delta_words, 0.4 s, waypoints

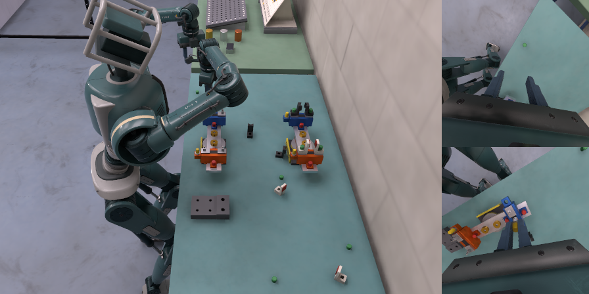R -34 903 1206, -1 100 0, 24 0 97, 12. L -110 881 1433, 1 100 -1, 94 -1 34, 47. Base. Camera 1110, 1 70 71, 100 -2 0

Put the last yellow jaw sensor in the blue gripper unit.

R right 0 tipaway 0 close 12 L right 1 tipaway 0 B493446596
